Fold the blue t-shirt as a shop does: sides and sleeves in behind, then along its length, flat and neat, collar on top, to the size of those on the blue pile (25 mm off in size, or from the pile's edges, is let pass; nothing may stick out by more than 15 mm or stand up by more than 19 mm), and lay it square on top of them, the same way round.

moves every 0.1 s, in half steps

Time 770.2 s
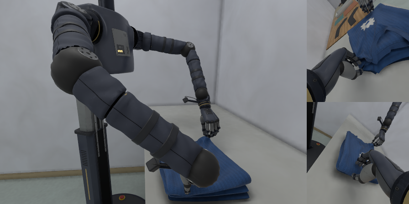C513 R524590358503597524514476596032t515523625i521570625m504570626r487571622l473573609e462501331 L566588443500600498485502599015t515468624i521439625m504438626r487438622l472435609e553477513

R499518503
R498520501
R500518500
R502514499e501518513
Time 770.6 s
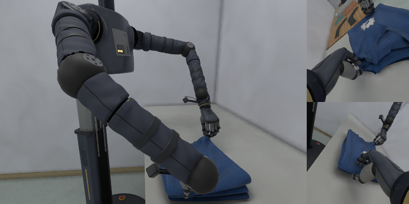C513 R524594358503597524514476596032t515523625i521570625m504570626r487571622l473573609e463504333 L566588443500600498485502599015t515468624i521439625m504438626r487438622l472435609e553477514

R500508500
R498504501
hold
Ri500500501
Rt500504500i500498501m500496500r500496500l500497500
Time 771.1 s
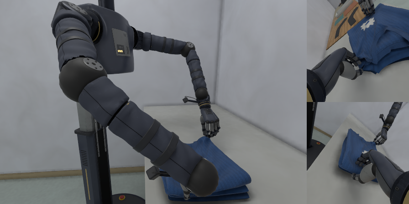C513 R524595358503597524515476596032t515523625i521570626m504570625r487571622l473573609e463506334 L566588443500600498485502599015t515468624i521439625m504438626r487438622l472435609e553477514

Rt500506500i500496500m500495500r500495500l500496500
R501500502i500494500m500495500r500495500l500496500
R501500504t500505500i500494500m500494500r500495500l500495500
Rt500505500i500494500m500494500r500495500l500495500 L500500500
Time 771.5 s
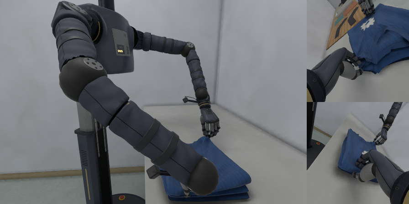C513 R524595359503597524515476596020t515529625i521565626m504565626r487564622l473567609e463506334 L566588443500600498485502599015t515468624i521439625m504438626r487438622l472435609e553477514

R499502503i500493499m500494499r500495500l500495500
R499502503t500505499i500492499m500493499r500495500l500495500
R499502503t500506499m500493499r500495500l500494500
R499502503t501505500i500494500r500495500l500494500
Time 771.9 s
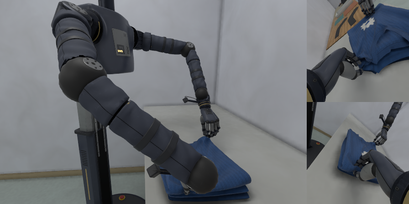C513 R524595360504597524514476596010t514534624i521559626m504559626r487557622l473560610e463506334 L566588443500600498485502599015t515468624i521439625m504438626r487438622l472435609e553477514

R499502503t501504500i500494499m500494499r500494500l500494500
Rt501505500i500493500m500494500r500494500l500494500
Rt501507499i500492499m500494499r500494500l500494500
R498504501t501508499i500491498m500493499r500494500l500494500
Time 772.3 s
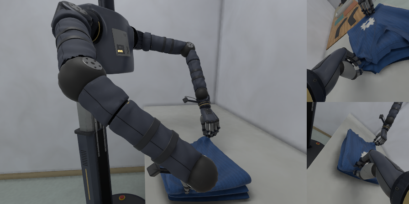C513 R524595360504597524514476596005t514534625i521554627m504555626r487550622l472552610e463506334 L566588443500600498485502599015t515468624i521439625m504438626r487438622l472435609e553477514

Rt502511497m501495498
Rt503526490i498486494m501492496
Rt506539482i497479491m501488494
R497504499t506541479i498477489m501488494
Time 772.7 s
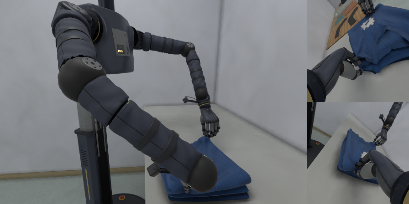C513 R524595360504597524514476596000t514537625i521550626m504553626r487547622l472549610e463506334 L566588443500600498485502599015t515468624i521439625m504438626r487438622l472435609e553477514

hold
Rm501488494
Rt507541478i498478489m500487494
R498504501
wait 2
R497500499
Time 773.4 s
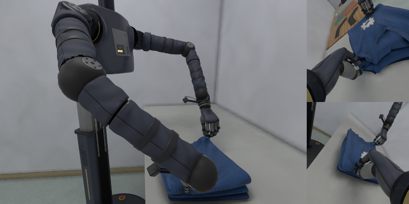C513 R524594360504597524515476596000t514537625i521551626m505553626r487547622l472549610e463506334 L566588443500600498485502599015t515468624i521439625m504438626r487438622l472435609e553477514

R499498496
R497494493
R498492490
R499492487
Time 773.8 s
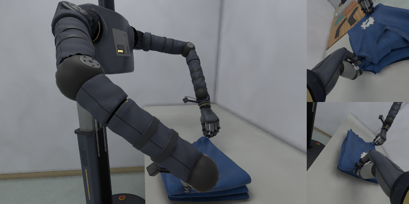C513 R524593358503597524514476596000t514537625i521551626m505553626r487547622l472549610e462505333 L566588443500600498485502599015t515468624i521439625m504438626r487438622l472435609e553477514

R499494487
R501496487
R501498485
R501498485
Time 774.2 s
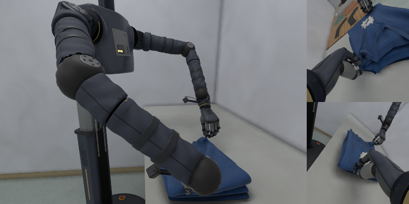C513 R524592355503597524515476596000t514537625i521551626m505553626r487547622l472549610e462505333 L566588443500600498485502599015t515468624i521439625m504438626r487438622l472435609e553477514

R498500484
R499500485
R499500485
R501500487
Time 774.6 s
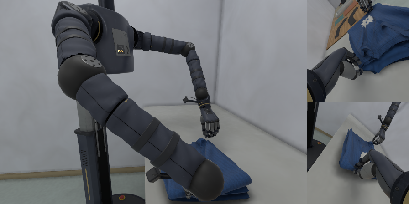C513 R524592352503597524515476596000t514538625i521551626m505553626r487547622l472549610e463505334 L566588443500600498485502599015t515468624i521439625m504438626r487438622l472435609e553477514

R499500487
hold
hold
R499500498
hold
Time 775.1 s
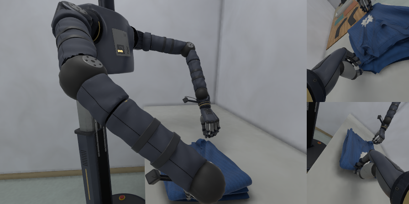C513 R524592351503597524515476596000t514538625i521551626m505553626r487547622l472549610e463505334 L566588443500600498485502599015t515468624i521439625m504438626r487438622l472435609e553477514

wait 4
R500500500t506540479
R500502500t504528487i499487494m499495496r500506500l499505500
R500504500t502504497i500505499m499508499r499515500l498516501
R500506500t501487499i499517500m499518500r499522500l500519500
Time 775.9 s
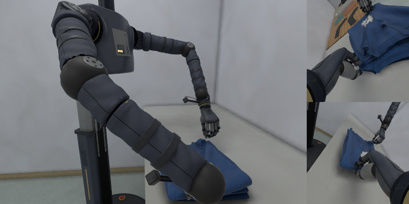C513 R524593351503597524515476596003t514539624i522554626m504559625r487558622l471560610e464505334 L566588443500600498485502599015t515468624i521439625m504438626r487438622l472435609e553477514

R500506500t501482500i499520500m500516500r500517500l501514500
R500506500t500483501i499516500r501509499l501507499
R500504500t500493500i500506499r501504499l501506499
R501504502t500499500i500501500
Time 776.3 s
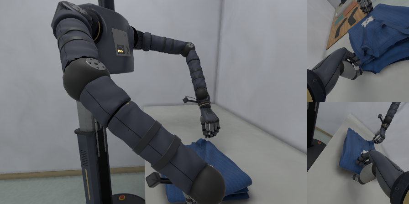C513 R524594351503597524515476596036t515522624i521572625m504572626r487571621l472571609e464506335 L566588443500600498485501599015t515468624i521439625m504438626r487438622l472435609e553477514

Rr500501500
hold
Rm500499500
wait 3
Re491510504
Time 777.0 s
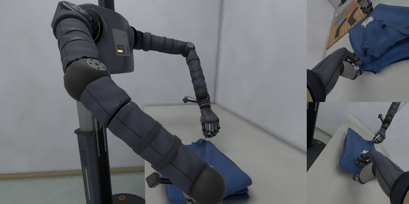C513 R524594351503597524514476596034t515522624i521572626m504571626r487572621l473574609e465506335 L566588443500600498485501599015t515468624i521439625m504438626r487438622l472435609e553477514

Re487518505
Re488520507
Re488518509
Re491518510
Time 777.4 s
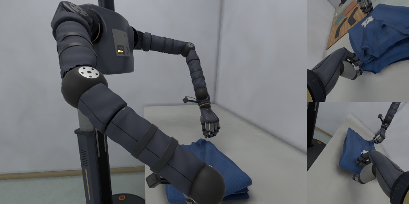C513 R524594351503597524515476596034t515522624i521572626m504571626r487572621l473574609e462510337 L566588443500600498485501599015t515468624i521439625m504438626r487438622l472435609e553477514

R499482498498502501500
R500454496498506501500
R503446497496514501500
R505458502494524502500
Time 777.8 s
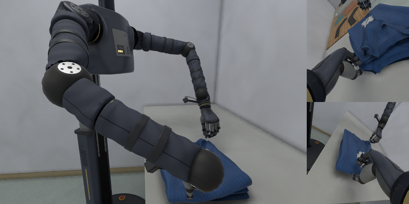C513 R525586351504598521522478595034t515522624i521572626m504571626r487572621l473574609e455508332 L566588443500600498485501599015t515468624i521439625m504438626r487438622l472435609e553477514

R508472505494528502500
R514478508494528502500
R517482511493530503500
R519484510493530503500
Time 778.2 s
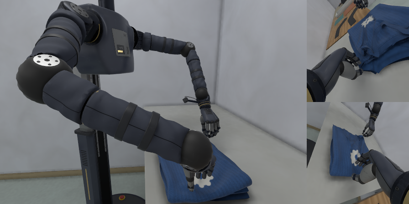C513 R527582352506599516540483590034t515522624i521572626m504571626r487572621l473574609e448505328 L566588443500600498485501599015t515468624i521439625m504438626r487438622l472435609e553477514

R519486510494530502500
R521490511493528503500
R521492509493528503500
R521494509493530503500
